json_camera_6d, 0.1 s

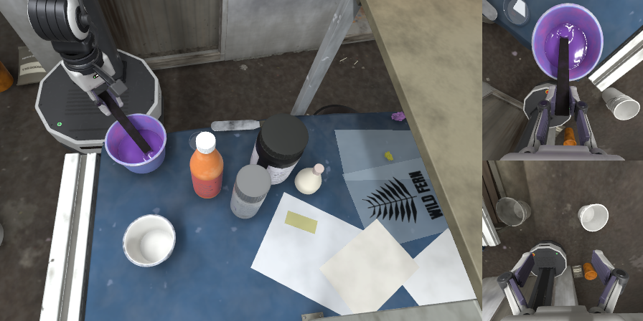R -787 -2 405, -9 41 91, -99 6 -13, 96. L -298 -129 659, -3 46 89, -67 65 -36, 21. Camera 718, 9 -41 -91
{"right": {"position": [-0.787, -0.002, 0.405], "rotation": [0.104, 0.911, -0.399, -0.990, 0.057, -0.127], "gripper": 0.096}, "left": {"position": [-0.298, -0.129, 0.659], "rotation": [0.745, 0.602, -0.288, -0.667, 0.652, -0.361], "gripper": 0.021}}

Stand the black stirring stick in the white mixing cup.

{"right": {"position": [-0.787, -0.001, 0.405], "rotation": [0.104, 0.911, -0.400, -0.990, 0.057, -0.127], "gripper": 0.096}, "left": {"position": [-0.282, -0.130, 0.625], "rotation": [0.726, 0.677, -0.119, -0.667, 0.651, -0.363], "gripper": 0.000}}
